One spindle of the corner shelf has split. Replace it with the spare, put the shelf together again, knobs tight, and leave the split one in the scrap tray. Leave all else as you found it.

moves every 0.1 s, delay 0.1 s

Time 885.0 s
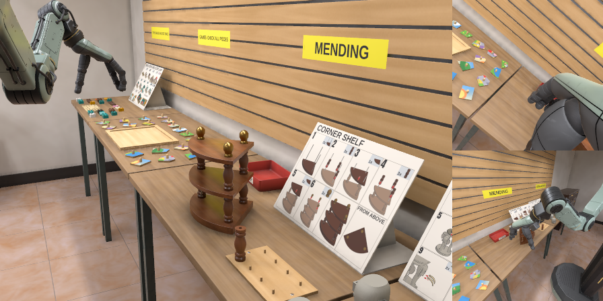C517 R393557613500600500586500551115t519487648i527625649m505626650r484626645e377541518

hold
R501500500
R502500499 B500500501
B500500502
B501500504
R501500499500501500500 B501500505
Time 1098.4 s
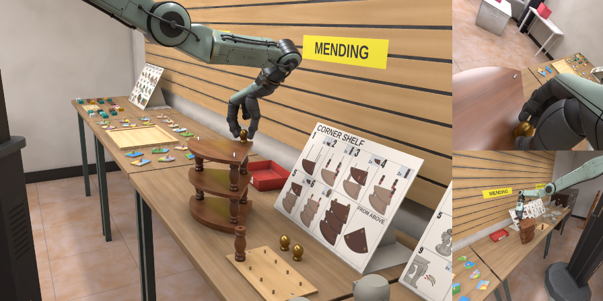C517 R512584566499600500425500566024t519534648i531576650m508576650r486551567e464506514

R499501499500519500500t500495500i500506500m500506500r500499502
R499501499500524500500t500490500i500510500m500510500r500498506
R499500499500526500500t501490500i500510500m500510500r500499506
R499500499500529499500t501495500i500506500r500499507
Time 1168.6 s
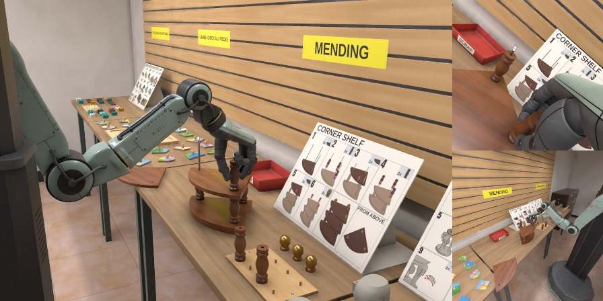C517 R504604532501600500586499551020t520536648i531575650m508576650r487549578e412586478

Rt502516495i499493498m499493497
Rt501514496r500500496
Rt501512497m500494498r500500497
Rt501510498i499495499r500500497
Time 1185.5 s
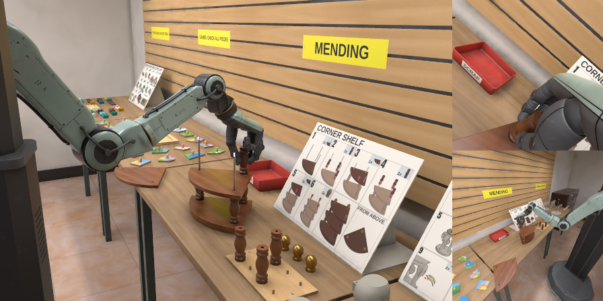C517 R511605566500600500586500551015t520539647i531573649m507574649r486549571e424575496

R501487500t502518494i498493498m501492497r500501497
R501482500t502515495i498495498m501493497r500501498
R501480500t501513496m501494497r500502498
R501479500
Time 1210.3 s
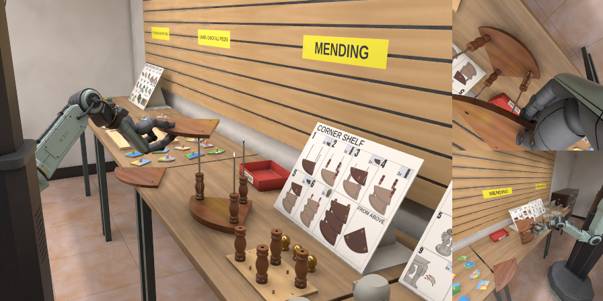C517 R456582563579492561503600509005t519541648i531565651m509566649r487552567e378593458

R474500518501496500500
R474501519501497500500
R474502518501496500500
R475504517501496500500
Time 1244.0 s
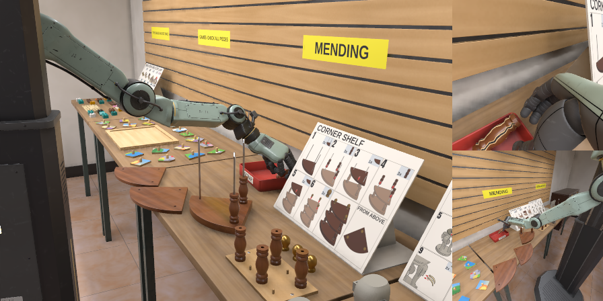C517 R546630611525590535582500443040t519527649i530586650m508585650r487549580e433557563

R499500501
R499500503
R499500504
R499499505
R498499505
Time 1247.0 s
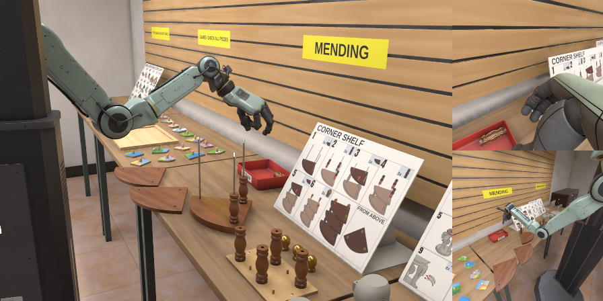C517 R523589610521591536587500450050t519522649i531590650m508590650r487549580e416573558

R481473492499496501500
R487480494499497501500
R493488497
hold
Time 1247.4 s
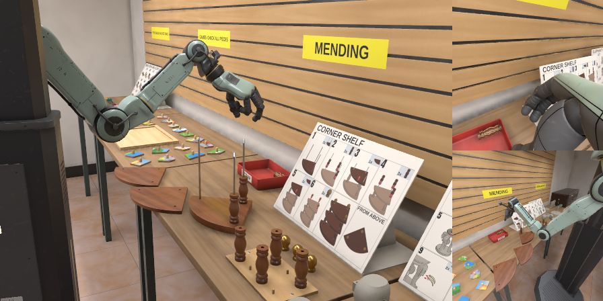C517 R515578606519591536589499455050t519522649i531590650m508590650r487549580e414575556

R500499500
hold
hold
B497500500
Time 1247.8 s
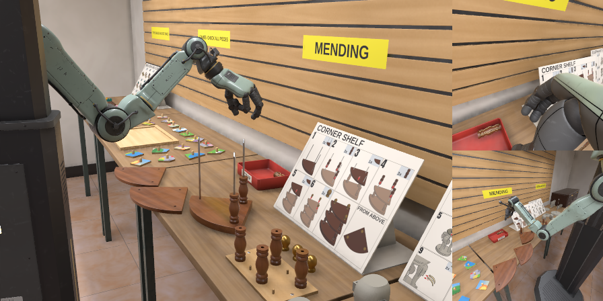C517 R514576606518592536589500455050t519522649i531590650m508590650r487549580e415574557

B488500500
B477500500
B467500500
B459500500
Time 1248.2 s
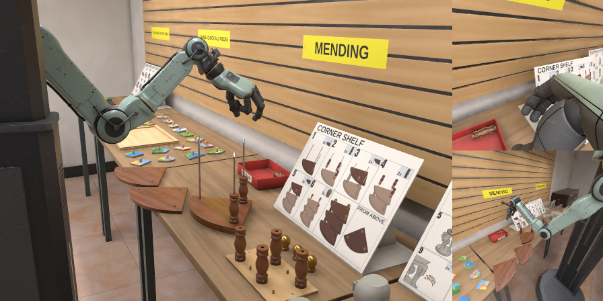C517 R515577600519592535589499455050t519522649i531590650m508590650r487549580e416574552

B452500500
B447500501
B444500501
B444500501
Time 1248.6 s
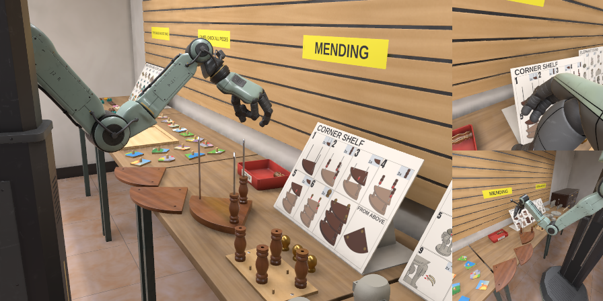C517 R520577578518592536589500455050t519522649i531590650m508590650r487549580e420574531

B445500500
B448500500
B453500500
B461500501
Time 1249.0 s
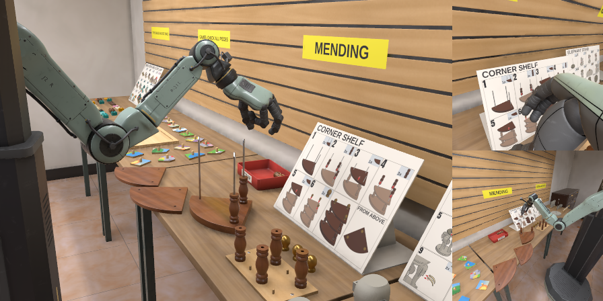C517 R525576554518591536589500455050t519522649i531590650m508590650r487549580e425574507

B470500501
B479500500
B490500500
hold
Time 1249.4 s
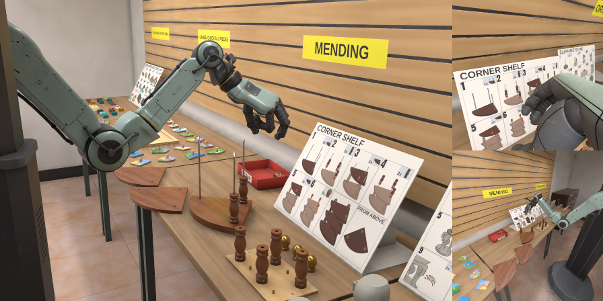C517 R527576542518591536589500455050t519522649i531590650m508590650r487549580e428574494

hold
hold
hold
hold
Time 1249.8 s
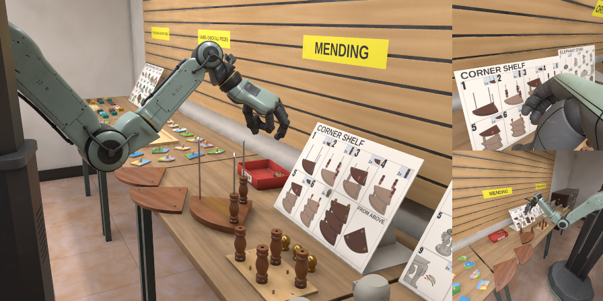C517 R527577543518592536589500455050t519522649i531590650m508590650r487549580e428574493

hold
hold
hold
hold
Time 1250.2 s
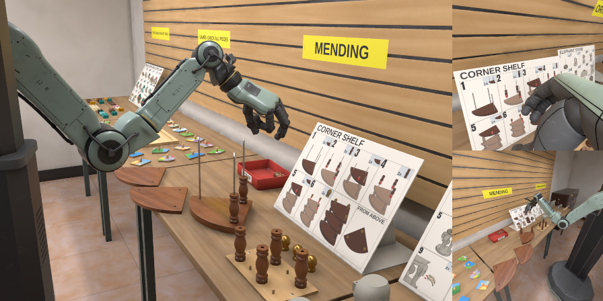C517 R527576543518592536589500455050t519522649i531590650m508590650r487549580e428574493

R498501491
R495502481
R491503470
R489504462
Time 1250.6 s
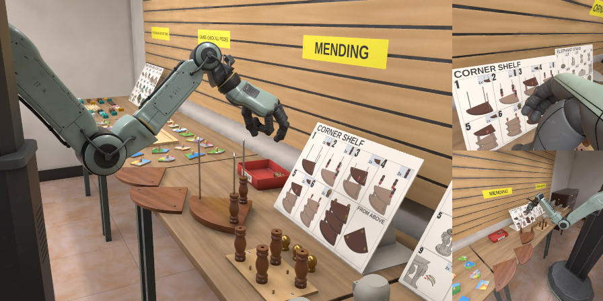C517 R526577537519591536589500455050t519522649i531590650m508590650r487549580e427576491

R488505459
R489505459
R490505459
R490505459
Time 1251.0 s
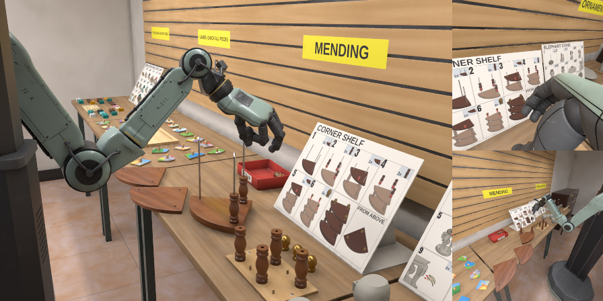C517 R521579519519591536589499455050t519522649i531590650m508590650r487549580e421582481

R489505460
R488505461
R487509463
R486515466
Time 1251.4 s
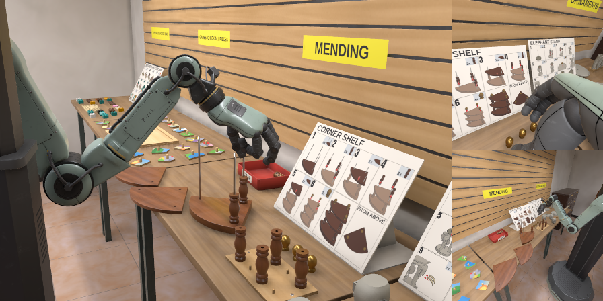C517 R516581501519591536589500455050t519522649i531590650m508590650r487549580e414586472

R486524473
R486533480
R488539487
R490540493
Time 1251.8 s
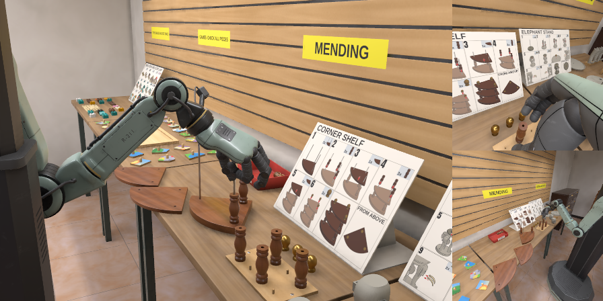C517 R510594490518591536590500455050t519522649i530590650m508590650r487549580e402590466

R493540496
R496538498
R497529499
R498519499
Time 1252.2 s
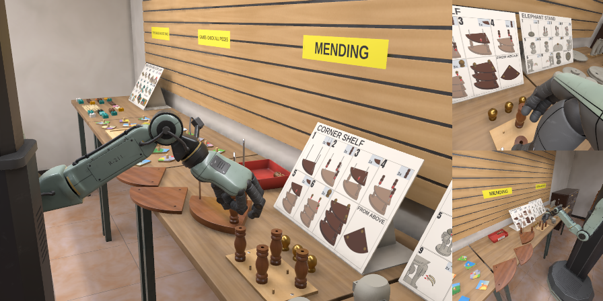C517 R507611488518592536590500455050t519522649i530590650m508590650r487549580e390592463

R499518500
R499522500
R499525500
R500525499
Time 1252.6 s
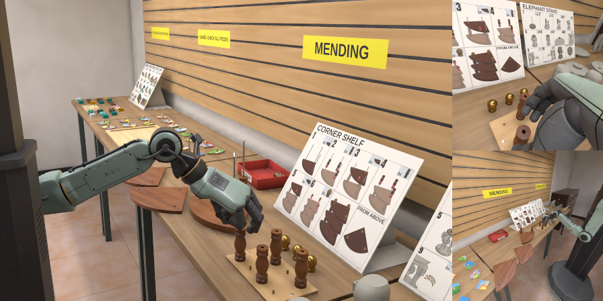C517 R507620488518592536589500455050t519522649i530590650m508590650r487549580e386593462

R500525499
R499524500
R499519500
R499513500
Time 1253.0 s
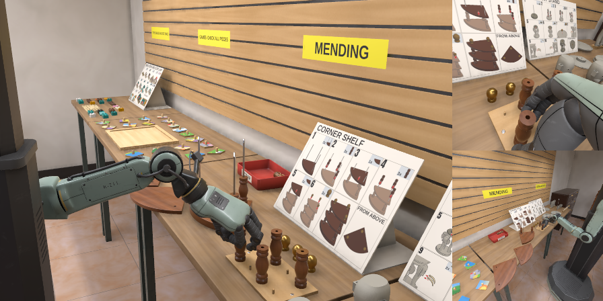C517 R507631488518592536589500455050t519522649i530590650m508590650r487549580e384593462

R499507500
hold
hold
hold
R503499501
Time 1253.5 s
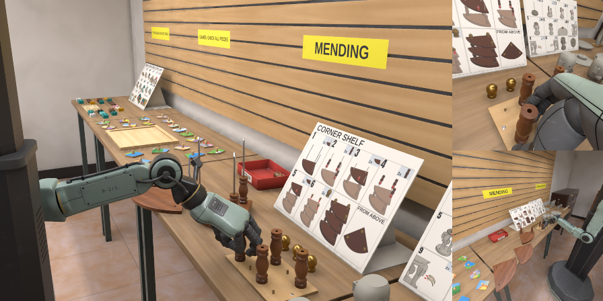C517 R506634488518592536589500455050t519522649i530590650m508590650r487549580e383593462

R504498501501500500500
R503498500
hold
R500500500
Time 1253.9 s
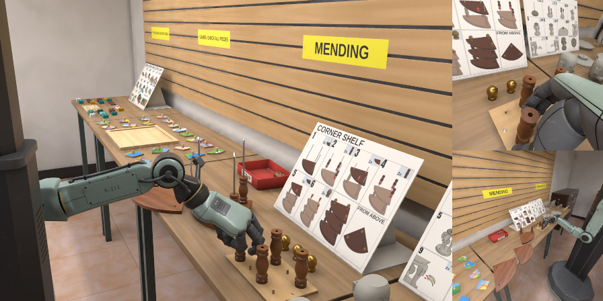C517 R508633488518591537589500455050t519522649i530590650m508590650r487549580e384593462

hold
Rt500503500i500499500m500497499
Rt500507500i500495500m500494499
Rt500510500i500492500m500491500
Rt500511500i500490500m500490500
Rt500510500i500489500m500490500
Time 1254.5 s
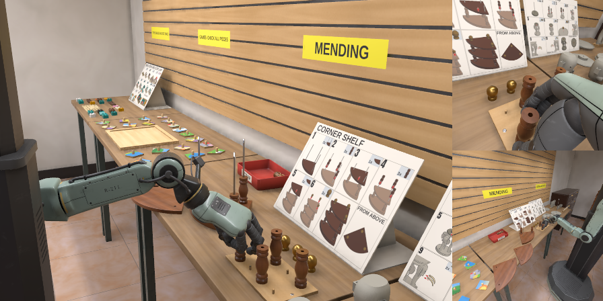C517 R508633488518591537589500455038t519528649i531586650m508584650r487549580e384593462

Rt500503500i500496500m500495500
Rt500503500i500496500m500496500
Rt501507498i500497499m500496498
Rt503527490i498487496m499488494r500500497
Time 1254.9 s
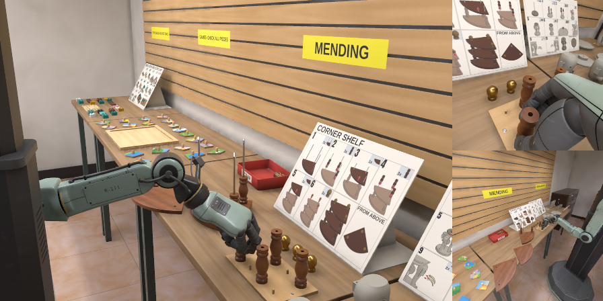C517 R508633488518591537589500455023t519535649i531577650m508576650r487549580e384593462

Rt505541481i497481492m499480490r500500496
Rt504536484i498483494m499481491
Rt503532487m499481492r500500497
Rt502525491i498488496m499485494r500500497
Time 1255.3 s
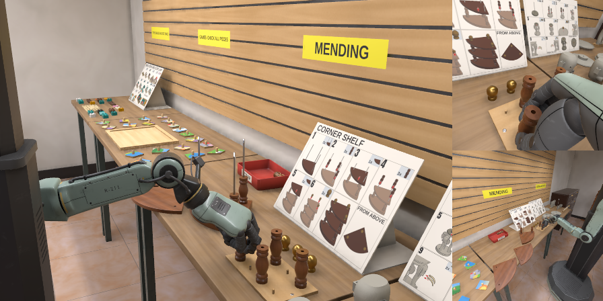C517 R508633488518591537589500455016t520540647i530574649m508576649r487549576e384593462

Rt501519493i498491497m499487495r500500497
Rt500516495i498493498m500490496r500501497
Rt500513496i499494498r500501497
R500498500t500512497i499495499m500491497r500501497
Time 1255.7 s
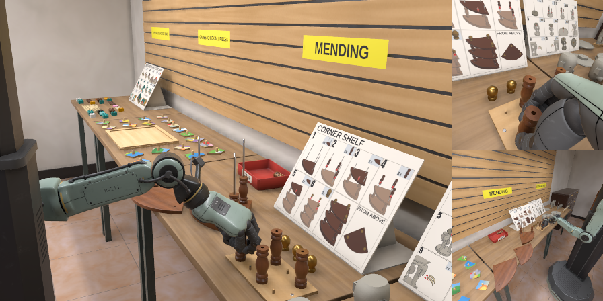C517 R508633488518591537589500455017t520539648i530574649m508576649r487549572e384593462

R500495500t500513496r500501497
R500493500t500514496
R500491500r500501498
R500490500t500513496r500501499
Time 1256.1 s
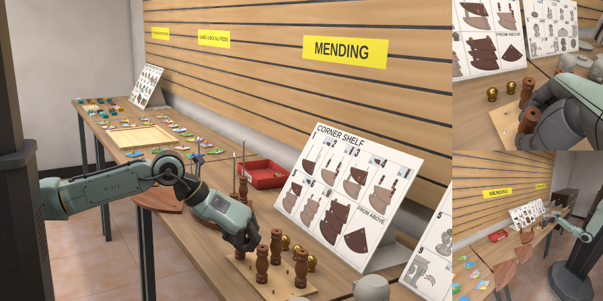C517 R508631488518591537589500455018t520538648i530574649m508576650r487550569e384593462

R500490500
R501492500
R501494500
hold
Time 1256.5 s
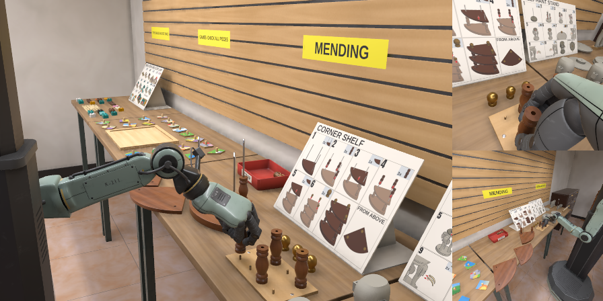C517 R508627488518591537589500455018t520538648i530574649m508576650r487551568e385593462

hold
hold
R500490501
R499478501
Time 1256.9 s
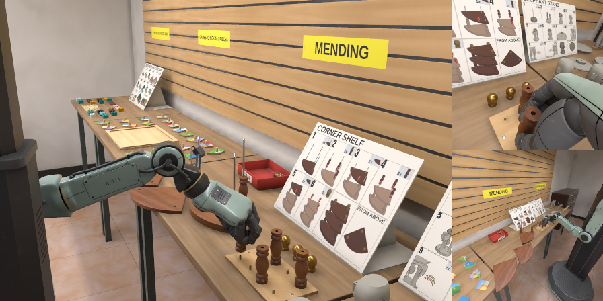C517 R508626488518591537589500455018t520538648i530574649m508576650r487551568e385593462

R498466502t499513496m500491496
R497459504
R494456510500499500500t500516495i499494498m500490496
R490458517500498501500t501518494i499493497m499489495
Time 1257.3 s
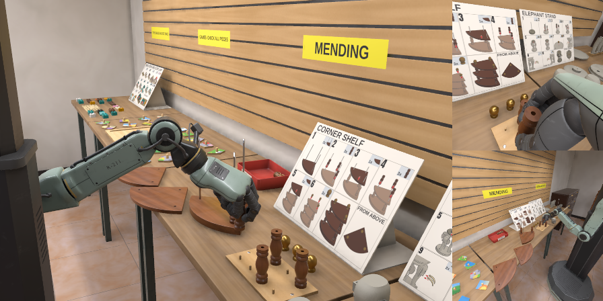C517 R507610490519591537589500455018t519538648i530574649m508576650r487551568e388593463

R487463524500497501500t501519494i499492497m499488495
R485467529500497500500
R485468530500497500500t501522492i499491497m500487494
R486467530500496501500t501523492m500486494
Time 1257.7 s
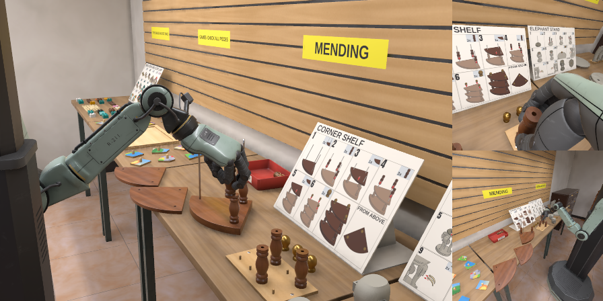C517 R501594500518591537591499458017t519539648i530573649m507575649r487551568e393592465

R486467531500496501500t501524492i499490497
R485467532501497501500m499485494
R484470535500496501500t501523492
R485475537499495500500t501522492i498492497m499486494
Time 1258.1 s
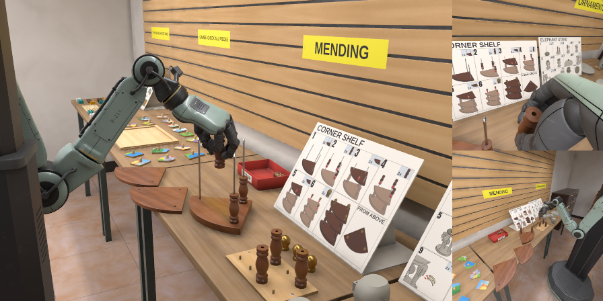C517 R494580514516591538593499462016t519539648i531573649m508575650r487551568e400590471

R486482541499494499500t501520494i498493498m500487495
R487487544498493499500t501519494
R488490546498492499500t501518494i499493498
R489491546498492499500t501517495i499493498m499488495
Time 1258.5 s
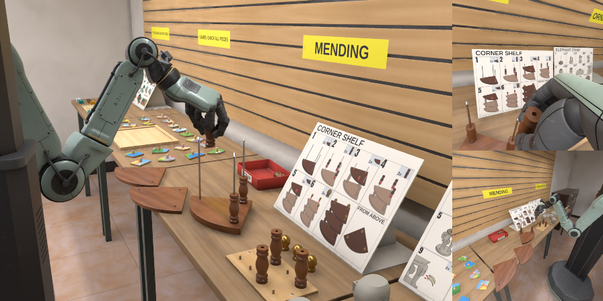C517 R487572532514592536596497471017t519539648i530573649m508575650r487551568e405588481

R489492546498493499500t500516495i499494498
R489493545499493499500t500515495m500489495
R489495545499495499500t500515496i499495499
R489497546499497500500t500514496m500490496
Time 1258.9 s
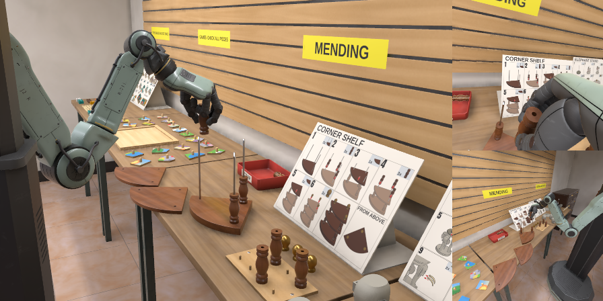C517 R482569553512593534598494482017t519538648i530573649m508575650r487551568e407584491

R490502546500498500500t501516495
R492508541
R495513527t500514496i499496498
R498515513t500513496
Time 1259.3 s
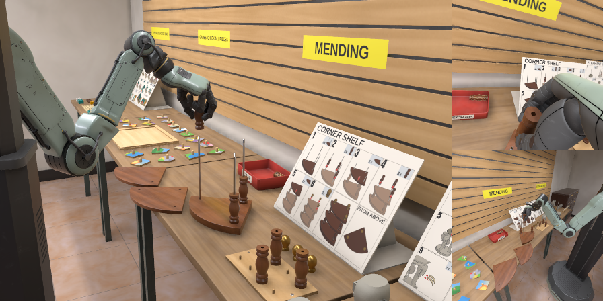C517 R478571572511594534598494484017t519538648i530573649m508575650r487551568e406581501

R499510503
R500503500t500512497i500497499m500491496
hold
hold
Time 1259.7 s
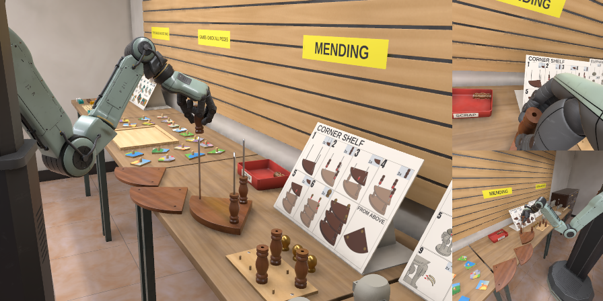C517 R478575574511593534598494484017t519538648i530573649m508575650r487551568e405581501

R500501499501500501500
R500502498501500502500
R500504498501500502500
R501505498501500503500
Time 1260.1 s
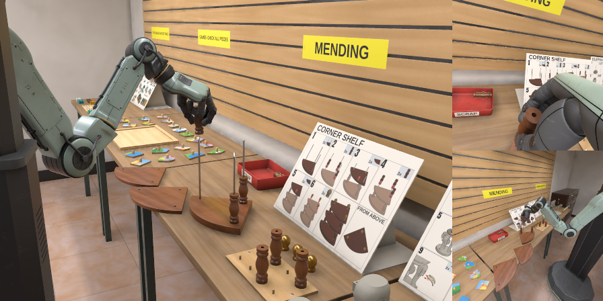C517 R478575573510593535599496484018t519538648i531573649m509575650r487551568e405581500

R501504498500500503500
R501502498500500502500t501511497
R500501499m499492497
Ri499498500
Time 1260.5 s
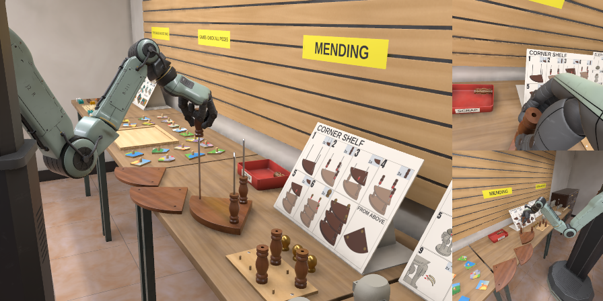C517 R478577573506593536599500484018t519538648i531573649m509575649r487551568e406581500

hold
Ri499497499
hold
R500500501
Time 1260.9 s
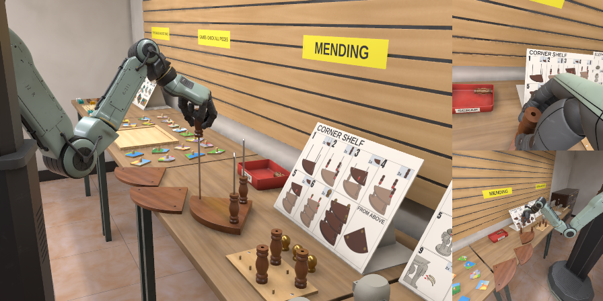C517 R478577573506593536599500484018t519538648i530573649m508575650r487551568e406581500

R499499502
R499499502
hold
hold
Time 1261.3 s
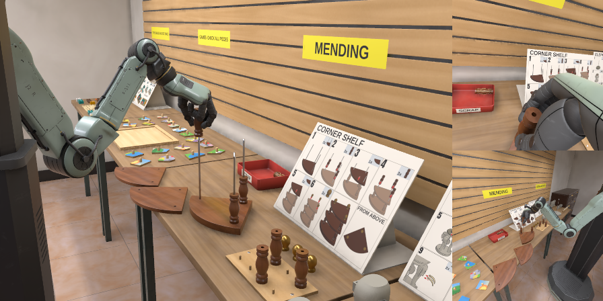C517 R477577573506593536599500484018t519538648i530573649m508575650r487551568e406581500

hold
R500500500
R500501500
R500502500
hold
R499502499
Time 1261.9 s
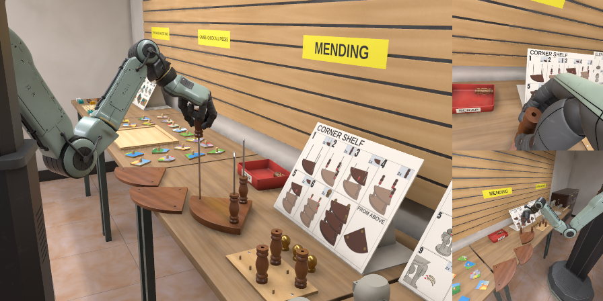C517 R478578573506593536599499484018t519538648i530573649m508575650r487551568e406581500

hold
hold
R500500500
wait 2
R500502500
R500505500
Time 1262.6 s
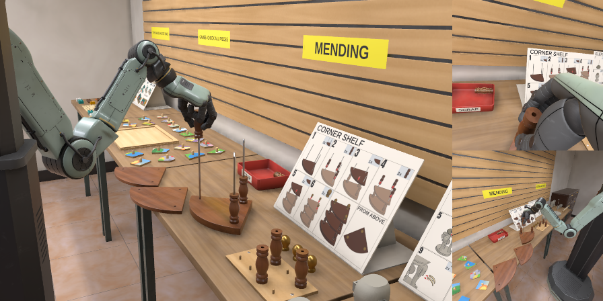C517 R477578573506593536599499484018t519538648i530573649m508575650r487551568e405582499

R500506500
R500505500
R500504500
R500504501
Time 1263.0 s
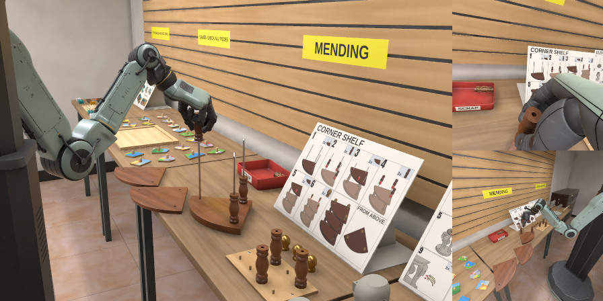C517 R478580573506593536599500484018t520538648i530573649m508575650r487551568e405582498

R499506500t499514496i500496499m500490496
R499508500500500501500t499517495i499495499m500489496
R500508501t499519494i499494498m499488495
R500508500m499488495
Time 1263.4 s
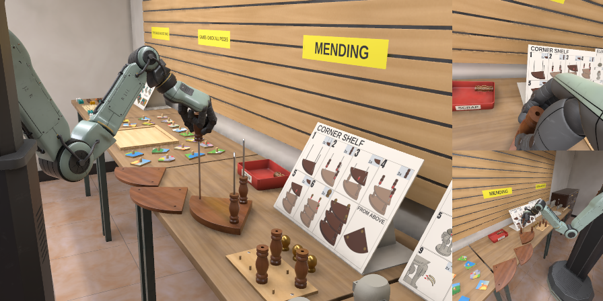C517 R477582573506593536599500484016t520538648i530572649m508575649r487551568e404583498

R499510500500500500500t499517495i500496499
R499515501i500497499
R499513501501500500500
R499512499t499516495m500490496
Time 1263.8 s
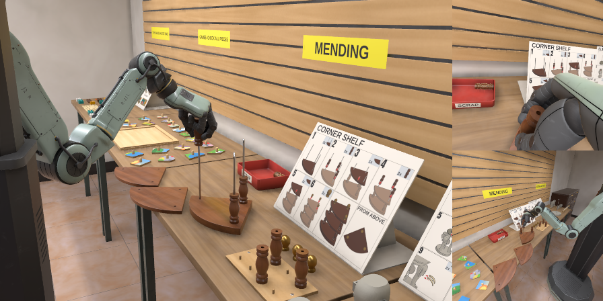C517 R478587574506593536599500484016t520538648i531571649m508575649r487551568e403584496

R499511499501500500500t499514495i499498499
R500511499501500500500t498514496
R500512500i500499500
R500513500501500500500t499516495i500497499m499489496
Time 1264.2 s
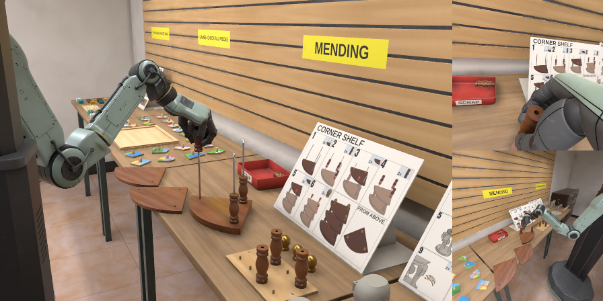C517 R477592574506593537599500484017t520538648i530572648m508575649r487551568e401585493

R500513500502500500500t499517494
R499512499t499516495
R499512499t499515495
R500512499501500500500
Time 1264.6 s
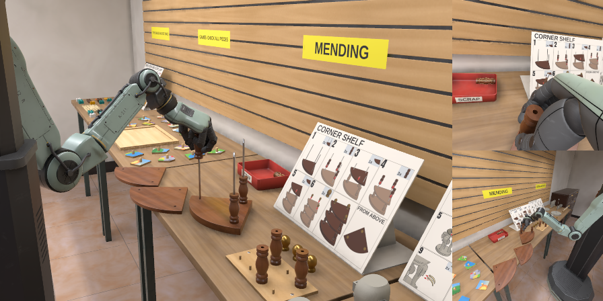C517 R477597574506592539599500484016t520538648i531571648m508575649r487551568e399586490

R500512499
R500512499501501500500t499516495
R500507499
R500502499501500500500
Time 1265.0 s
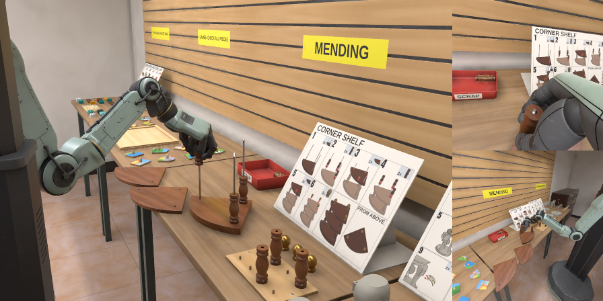C517 R477602574507592540599500483016t520538648i531571648m508575649r487551568e398587488

hold
hold
R500503499
R500507499
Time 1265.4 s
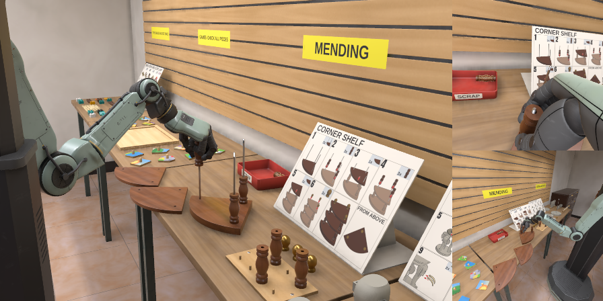C517 R477603574507591540599500484016t520538648i531571648m508575649r487551568e398588488

R500511499
R500513499
R500514499
R500515500
